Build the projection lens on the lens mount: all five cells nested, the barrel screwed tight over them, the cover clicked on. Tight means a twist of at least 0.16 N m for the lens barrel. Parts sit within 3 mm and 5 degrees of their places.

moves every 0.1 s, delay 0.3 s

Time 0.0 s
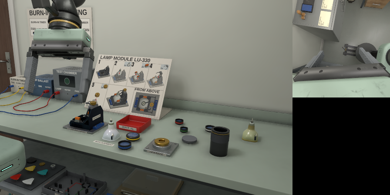C514 R456531381494590456401502517110e372459416

hold
B505500500
B519500500
B533501500
B539502500
B534501500
B520500500
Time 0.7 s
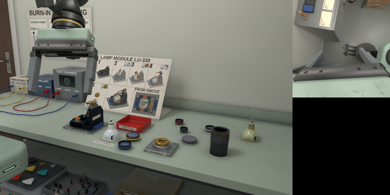C514 R461531378494590456401502517110e375459415

hold
hold
hold
hold
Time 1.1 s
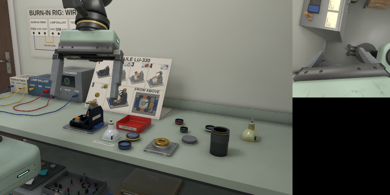C514 R473532373494590456401502517110e388459409

hold
R501501501500499500500
R505504508499496499500
R510507518498492498494
R516511527497488497500
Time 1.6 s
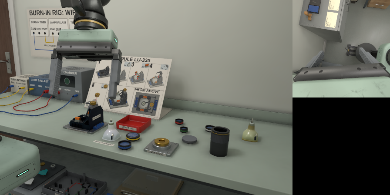C514 R472531374494590456401502517110e387459409

R521515533496485496490
R523516536496483496500
R522516537496483496495
R522516537496483496500
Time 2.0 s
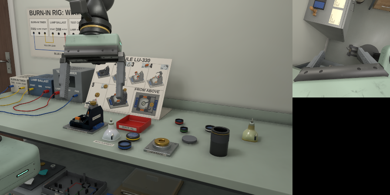C514 R476534381502588453400505505104e388459410

R523516538496483495496
R523515538496483495500
R523516538496483496496
R523516538496482496500
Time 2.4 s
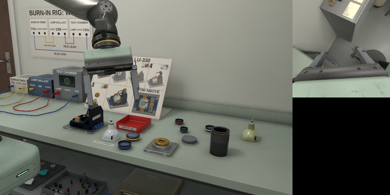C514 R486542397519585450403510479095e391460412

R523516538496482495496
R522515539496483495500
R522516539496483496496
R523516539496483496500
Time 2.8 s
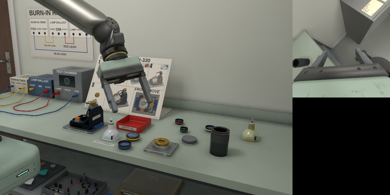C514 R497549414538580453413514454087e398461414

R522515539496483495495
R522515540496482495500
R522515540496482496496
R522516539496483496500
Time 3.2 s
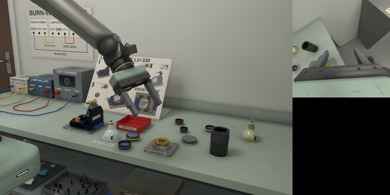C514 R507556431554574460429515432079e408464418

R522516539496483495496
R522515540496483495500
R522515539496483496496
R522515539496483496500
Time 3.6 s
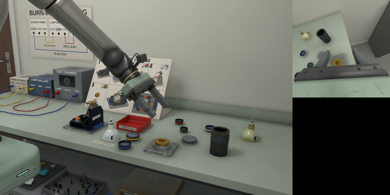C514 R516563449568568472450514414070e418469423

R521515540497482495496
R521515540496482495500
R521515539496483495496
R521515539496483495500
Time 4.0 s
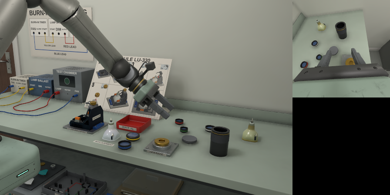C514 R526570467577562487475510404062e427476429

R519514537496483495496
R517514532496484496500
R514513526497485496500
R511514519
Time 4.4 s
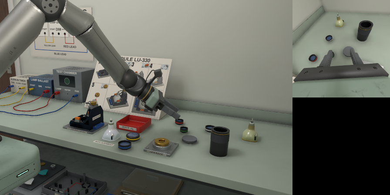C514 R535577485583556504502505400054e437484435

R508514512500497499500
R504508506
hold
hold
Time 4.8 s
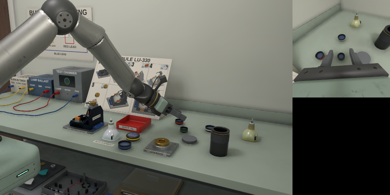C514 R541583497583553518522500402050e444493438

hold
R505507499
R509514499
R508519499
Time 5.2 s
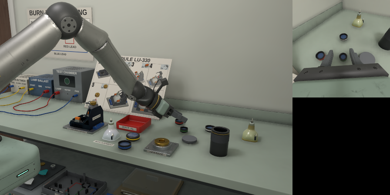C514 R542585498583552519523500403050e445495439

R504520499
R502517500
R501512500
R500506500
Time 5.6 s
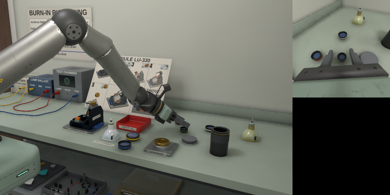C514 R544592498583552519522500403050e448499439

hold
hold
R500500500500501500470
hold
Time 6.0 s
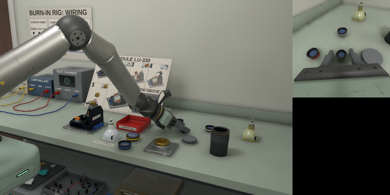C514 R545596498583552519522500403050e451503440

hold
hold
R500499500
R500493500
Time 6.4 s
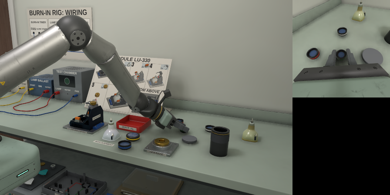C514 R545596498583552519522500402031e451503440

R499487498
R494484491500499500500
R488485481
R481488471
R477493464
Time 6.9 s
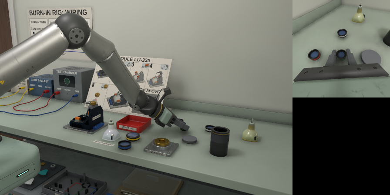C514 R545593498583552519522500402031e450501440

R475495461500499500500
R474496460
R474496460
R476497462
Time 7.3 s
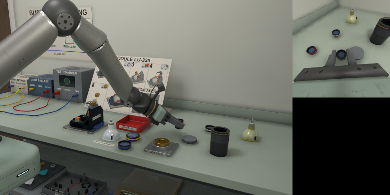C514 R537588486583552519523500403031e445491431

R480498469500499501500
R485499476
R489501482
R492504487
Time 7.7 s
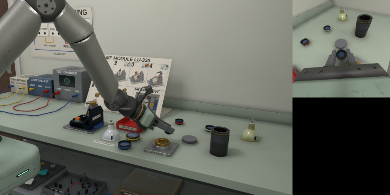C514 R525586469583552520523500403031e439483418

R496503494
hold
hold
R501502500
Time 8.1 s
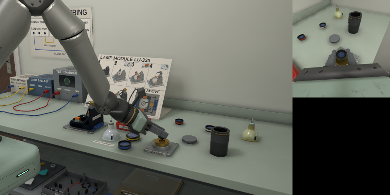C514 R520587460583552521524500403031e437480413

R501505500
R501506500
R500505500
R500505500
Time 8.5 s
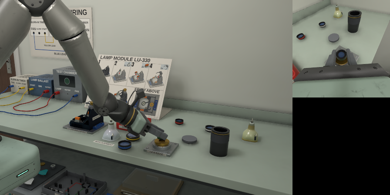C514 R520588460583553521524500403031e437480413

R500505500
hold
hold
R500501499499500500514
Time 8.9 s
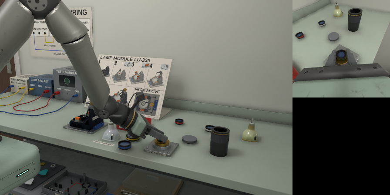C514 R520590460583552521524500403031e439482413

hold
R500501500500500500500
hold
R500494501
R501483503500499500500
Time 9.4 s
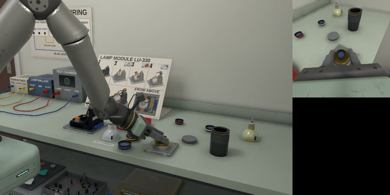C514 R520590460583552520524499403045e439482413

R504479514500498501500
R510487532500497501505
R515495546500496501504
R516501550499496501500
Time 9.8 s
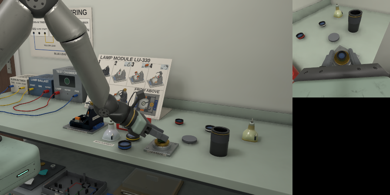C514 R520587460583552521525500403045e437480413

R516503551499496501500
R516504552500496501500
R516503551500496500504
R516503551500496500500
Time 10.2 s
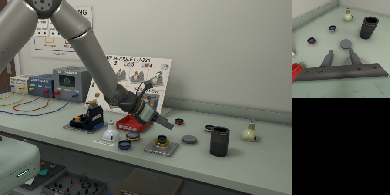C514 R526584478581554525530500405049e438482422

R516503550500496501500
R515503548500496501500
R512503541500497501500
R509502530500498500500
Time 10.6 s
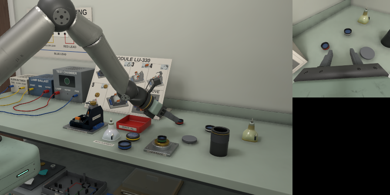C514 R533585501578555530536500407053e443491435

R506500518500499500505
R503500507
R500500502500500500497
hold
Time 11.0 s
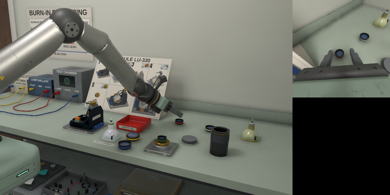C514 R539587519576556533540500408053e444498448

hold
hold
hold
R505507501
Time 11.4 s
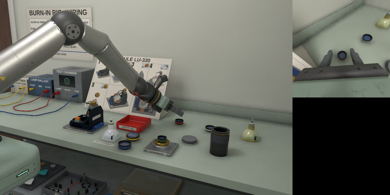C514 R539587521576556533540500408055e444499449

R508513502
R508517503
R505518502
R503516501
R501511500
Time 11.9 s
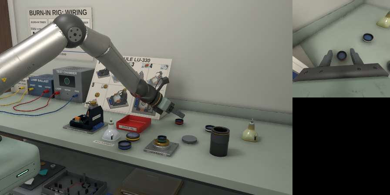C514 R541590521576556533540500408055e446502450

R500505500
R500502500
hold
R500500500500499500470
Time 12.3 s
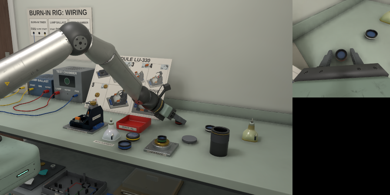C514 R543596522576556533540500408055e449507451

hold
hold
hold
R500499500
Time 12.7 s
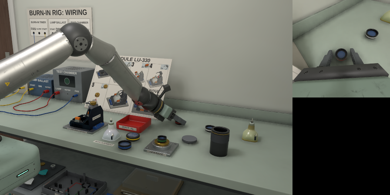C514 R543597522576556534541500409055e449508450

R500492500
R499485497
R494483485
R490485472
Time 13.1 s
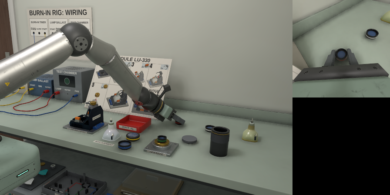C514 R543596522576556534541500409036e449508450

R486488460
R483492454
R482493451500500500500
R482494451
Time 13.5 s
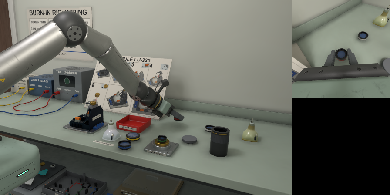C514 R539589513576556534541500409036e447500445

R482494450
R481494450
R481494450
R482495452e490490453
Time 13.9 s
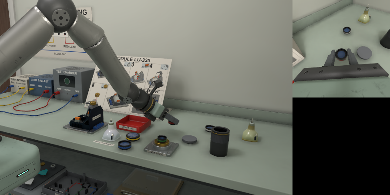C514 R531586492576556534541500409036e445490427

R485496459e494496451
R489498466e495500456
R491501476e498504465
R494503483e500506474
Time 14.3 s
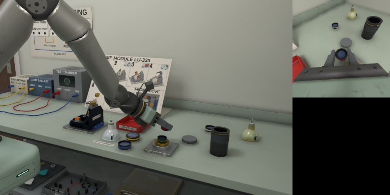C514 R523584470576556533541500409036e440483408

R497502491e501504486
Re501502495
hold
hold
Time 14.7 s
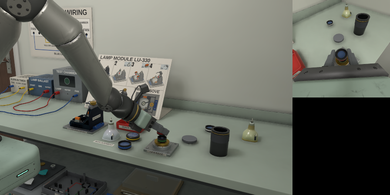C514 R520584460576556534541500409036e438484393

R501503500
R501505500e505507495
R500506500e506509492
R500505500e506508492
R500504501e505508493
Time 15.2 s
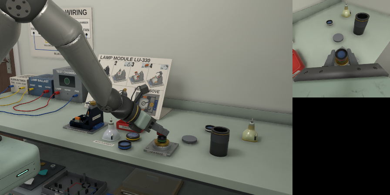C514 R520584460576556534541500409036e439485391

R500504500e505507493
hold
hold
hold
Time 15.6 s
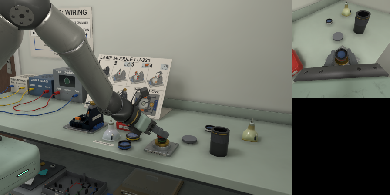C514 R520587460576556534541500409036e441488388

R500502500500500500514
hold
hold
hold
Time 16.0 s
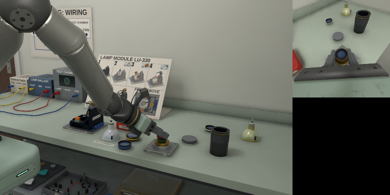C514 R520587460576556534541500409036e442489387

R502495501
R505486503
R514485512500501499500
R528493523500502499505
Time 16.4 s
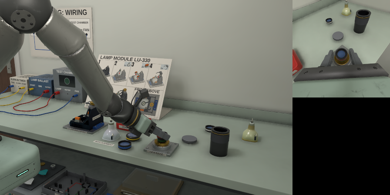C514 R520587460576556534541500409050e442490387

R538502532500501499504
R540504533501501499500
R539504533501502499500
R540503534500502499500
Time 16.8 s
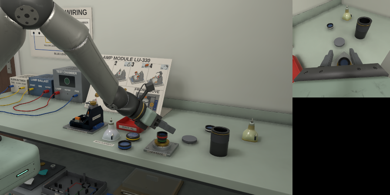C514 R527583466577555533539500408055e443488393

R540503535500502499504
R541503534
R540503533501501498500
R538503532501502498500
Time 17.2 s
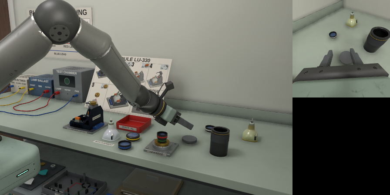C514 R545585481578554531537500407054e453497407

R532503526
R524502520500501499500e505521525
R515501511500501499505e504515513
R506501504
